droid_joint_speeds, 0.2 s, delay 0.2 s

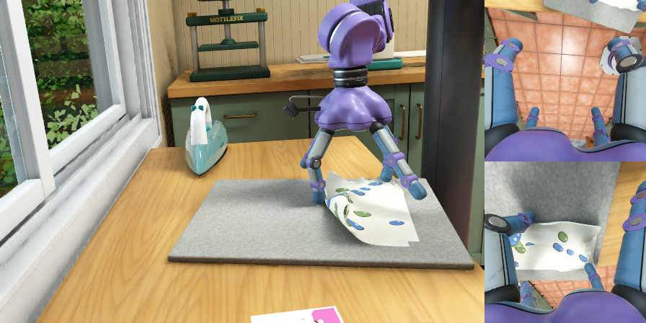R joints 37 -14 57 134 114 1, 684 -100 29, 2 5 -100, -86 51 1, 145, tips 0 -85 179, 143 0 160, 0 80 178, -144 0 160. L joints 53 -4 62 64 -155 145, 731 219 245, 0 0 -100, -22 -97 0, 195, tips 0 110 179, 110 0 179, 0 -110 179, -110 0 179. Camera 1520 124 339, -84 -46 -29, -46 89 -6

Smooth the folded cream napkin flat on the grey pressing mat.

[-0.01, -0.01, 0.02, -0.01, 0.01, 0.00, 0.25, 0.000, 0.025, 0.004, 0.000, 0.000, 0.000, 0.000, -0.040, 0.009, 0.000, 0.000, 0.000, 0.00, 0.00, 0.00, 0.00, 0.00, 0.00, 0.00, 0.000, 0.000, 0.000, 0.000, 0.000, 0.000, 0.000, 0.000, 0.000, 0.000, 0.000, 0.000]
